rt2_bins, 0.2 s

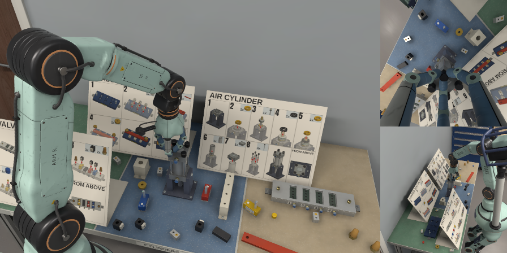R 341 -174 219, -1 1 -100, 99 17 0, 12, tips 0 -14 146, 13 7 146, -12 6 146. Base. Camera -355 -417 979, 72 18 -67, 25 -97 0

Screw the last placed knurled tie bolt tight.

0 128 128 128 127 129 46 255 128 128 128 128 128 128 128 128 128 128 128 128
